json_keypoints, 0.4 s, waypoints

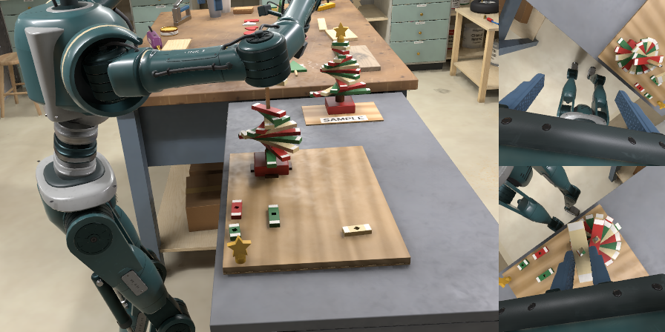R 438 -159 288, -29 31 -90, 75 67 -1, 23. L 401 112 431, 0 0 -100, 0 -100 0, 110. Base. Camera -139 -1273 708, 36 81 -47, 90 -44 -7
{"right": {"points": [472.3, -196.3, 396.9, 421.7, -173.0, 288.4, 453.8, -144.3, 288.2]}, "left": {"points": [401.4, 111.6, 550.6, 401.5, 46.6, 430.6, 401.4, 176.6, 430.5]}, "base": [0.0, 0.0, 0.000]}

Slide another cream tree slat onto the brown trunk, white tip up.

{"right": {"points": [478.7, -179.4, 395.0, 431.8, -152.7, 286.5, 456.6, -130.6, 286.4]}, "left": {"points": [401.5, 111.6, 550.4, 401.6, 46.6, 430.5, 401.4, 176.6, 430.4]}}
